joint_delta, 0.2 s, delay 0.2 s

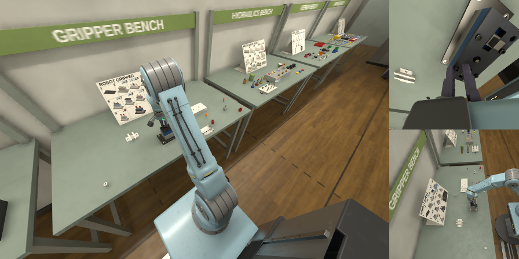R joints 1 36 -10 101 -5 51 23, 574 -68 96, 0 0 -100, -78 -63 0, 15. Torso joints 457. Base. Camera 3 136 664, 54 -43 -73, -62 -78 0

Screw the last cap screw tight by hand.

R599493644508381492077496 B500500500
